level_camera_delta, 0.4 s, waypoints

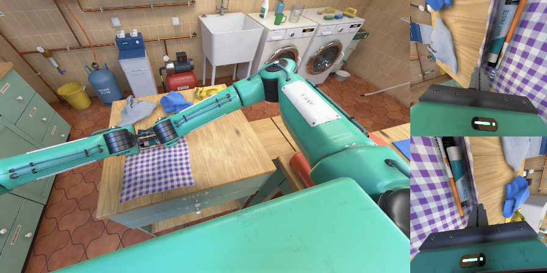R -162 552 458, -18 77 62, -22 -64 74, 2. L -305 554 419, -18 77 62, 21 64 -74, 2. Base. Camera 1429, 0 78 62, 100 0 0

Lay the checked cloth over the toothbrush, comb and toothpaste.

R506506478523500506503 L506505479523500507498 B500500500
